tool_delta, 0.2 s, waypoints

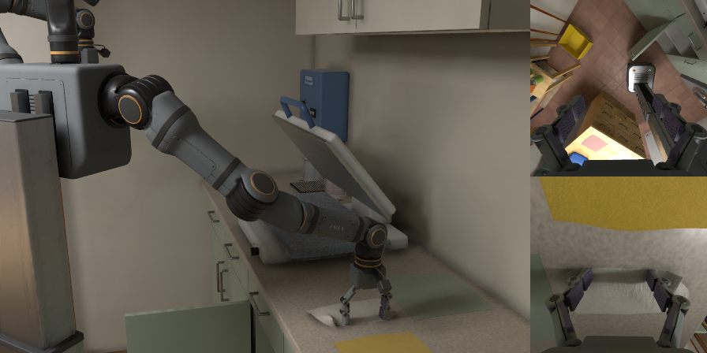R 245 677 1191, -1 100 1, -97 -1 -25, 91. L -565 166 1691, 0 100 0, 86 0 -50, 106. Camera 685, 0 25 97, 100 1 0

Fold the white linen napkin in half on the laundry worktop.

R498487503501500500499 L502502500500500500500
